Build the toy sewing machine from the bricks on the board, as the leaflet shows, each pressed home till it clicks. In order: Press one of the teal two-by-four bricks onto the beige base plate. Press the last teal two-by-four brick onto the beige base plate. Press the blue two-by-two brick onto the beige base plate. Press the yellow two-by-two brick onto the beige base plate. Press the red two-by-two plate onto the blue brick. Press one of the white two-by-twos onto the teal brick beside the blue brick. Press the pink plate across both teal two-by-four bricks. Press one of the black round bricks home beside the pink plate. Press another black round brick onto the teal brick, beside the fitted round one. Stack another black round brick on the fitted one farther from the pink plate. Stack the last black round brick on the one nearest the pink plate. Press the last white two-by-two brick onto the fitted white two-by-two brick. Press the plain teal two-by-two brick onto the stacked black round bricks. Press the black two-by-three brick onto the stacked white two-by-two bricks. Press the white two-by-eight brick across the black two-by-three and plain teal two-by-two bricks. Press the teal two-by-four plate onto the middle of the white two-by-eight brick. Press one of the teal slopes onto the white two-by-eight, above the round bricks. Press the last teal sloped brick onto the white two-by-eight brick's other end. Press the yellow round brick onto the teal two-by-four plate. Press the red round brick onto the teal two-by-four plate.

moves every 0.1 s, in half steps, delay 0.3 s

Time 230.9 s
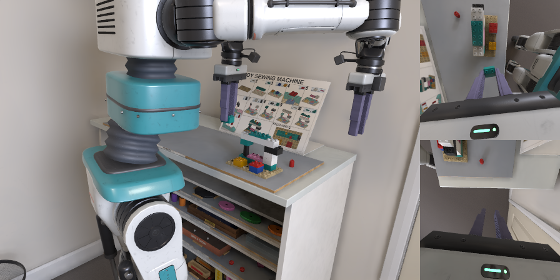C518 R608559468499600498576502565026e575486402 L520561497498600499441499419031e483494564

L533526497499506497500
L515526498499504497500
L507520500
hold
hold
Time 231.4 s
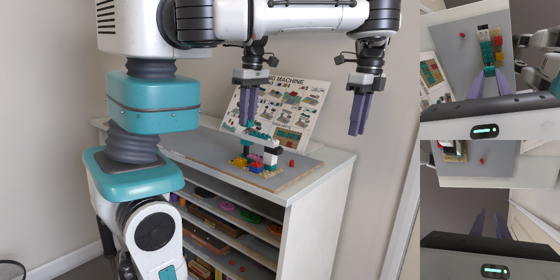C518 R608559468499600498576502565026e575486402 L534564496498600499429498430031e491494558

hold
L498504499500498500500
L499506497
L499508497
L499506497
hold
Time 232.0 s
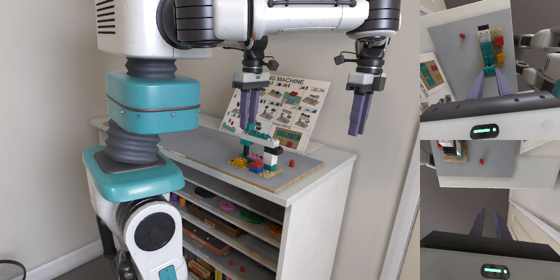C518 R608559468499600498576502565026e575486402 L535566496499600499429499430031e491496557

hold
L500500500
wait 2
L500502500
hold
L500502500
L501502498
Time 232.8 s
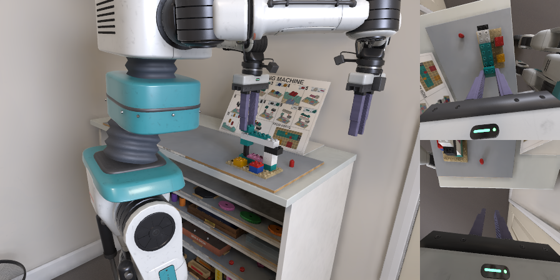C518 R608559468499600498576502565026e575486402 L535567495499600499429499429031e491497557

L503504499
hold
L501504498
L501502498
hold
hold
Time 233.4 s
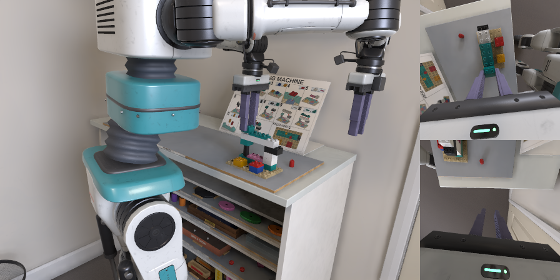C518 R608559468499600498576502565026e575486402 L535568495499600499429499429031e491497557

L500502500
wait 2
L500504500
L500510500
L500514500
L500514500
L500514500
L500514500
L500516500
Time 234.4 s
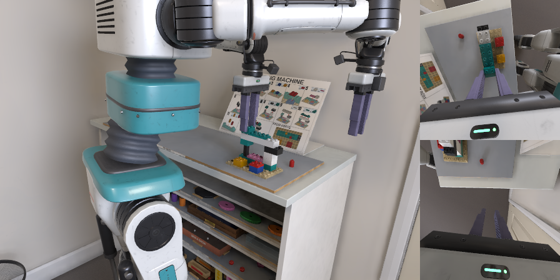C518 R608559468499600498576502565026e575486402 L535569495499600499429499429031e492497557

L500518500
hold
hold
R502496501 L502500501
L500500500
L500500500
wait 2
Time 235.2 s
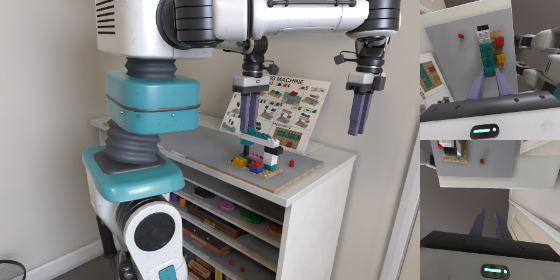C518 R608559468499600498576502565026e575486402 L535569495499600499429499429030e492497557

hold
L500500500500500500517
hold
hold
hold
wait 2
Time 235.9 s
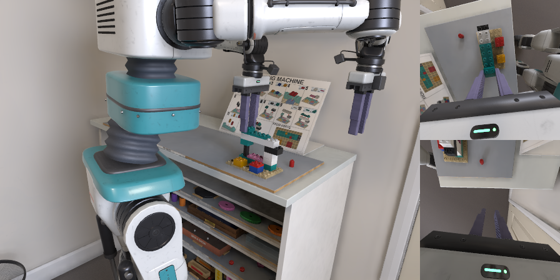C518 R608558468499600498576502565026e575485402 L535569495499600499429499429040e491497557

L500492500
L499482502
L497472505500498500500
L493468515500496500500
L482478536500490500500
L470492559500482500500
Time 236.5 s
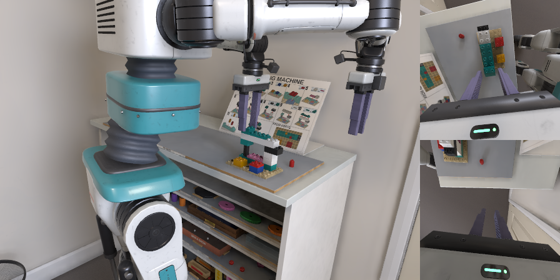C518 R608558468499600498576502565026e575485402 L535567495499600499429499429047e491496557

L459506573500474500500
L453514579499468502500
L452516581499466502500
L453516582502466501500
L457516579502466501500
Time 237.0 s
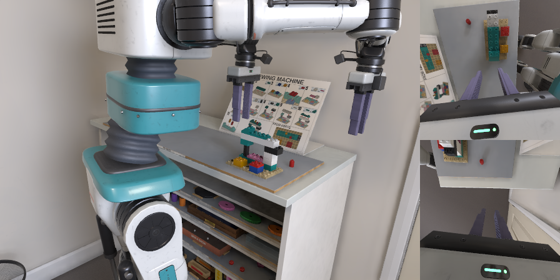C518 R608558468499600498576502565026e575485402 L529563507500600499440499420047e481494566

L460514574501466503500
L463514571501466503500
L465514568502466501500
L464512565500464500500
L464510565500464500500e433492510
